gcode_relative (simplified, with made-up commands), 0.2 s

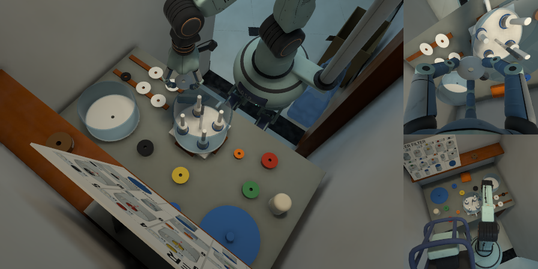R 325 -134 201, 0 -1 -100, 82 58 -1, 47, tips 0 -32 146, 28 16 146, -27 16 146. Base. Camera 713 192 916, -36 -22 -91, -62 79 6

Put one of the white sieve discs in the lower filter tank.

G91 G1 X10.2 Y40.0 Z15.2 A0.0 B-0.1 C-2.4 S32.3
